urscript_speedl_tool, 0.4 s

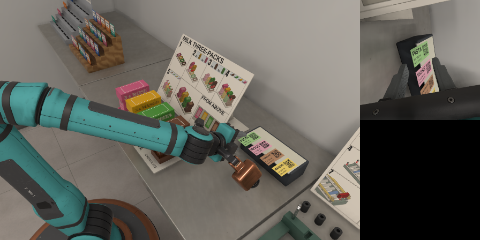R 194 594 601, 69 47 55, 37 -88 29, 42. Base. Camera 694, 0 64 77, 100 0 0

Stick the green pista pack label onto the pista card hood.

speedl(in_tool([0.013, -0.029, 0.021, -0.25, -0.11, 0.06]), a=5)
rq_move(157)
set_base([0.000, 0.000, 0.000])
